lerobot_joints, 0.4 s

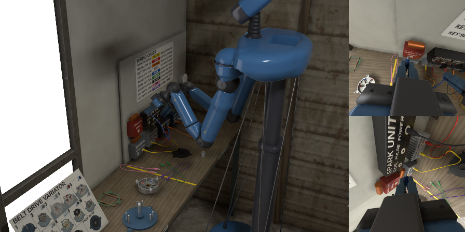R joints -15 8 118 10 -86 76, 559 -48 263, 57 33 -76, -64 -41 -65, 11. L joints -13 12 132 -9 -100 8, 556 143 357, 69 0 -72, 0 -100 0, 11. Torso joints 788. Base. Camera -463 1941 1256, 39 -82 -41, -90 -43 1
{"right_j1.pos": -14.9, "right_j2.pos": 7.8, "right_j3.pos": 117.9, "right_j4.pos": 10.0, "right_j5.pos": -85.8, "right_j6.pos": 75.7, "right_grip.pos": 11, "left_j1.pos": -12.8, "left_j2.pos": 12.0, "left_j3.pos": 131.7, "left_j4.pos": -8.9, "left_j5.pos": -100.4, "left_j6.pos": 7.8, "left_grip.pos": 11, "t1.pos": 787.7, "forward.pos": 0.0, "left.pos": 0.0, "turn_left.pos": 0.0}

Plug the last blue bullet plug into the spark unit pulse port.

{"right_j1.pos": -16.0, "right_j2.pos": 8.5, "right_j3.pos": 116.7, "right_j4.pos": 5.1, "right_j5.pos": -86.5, "right_j6.pos": 61.5, "right_grip.pos": 0, "left_j1.pos": -12.3, "left_j2.pos": 7.2, "left_j3.pos": 124.8, "left_j4.pos": -7.5, "left_j5.pos": -93.4, "left_j6.pos": 9.3, "left_grip.pos": 0, "t1.pos": 787.7, "forward.pos": 0.0, "left.pos": 0.1, "turn_left.pos": 0.0}
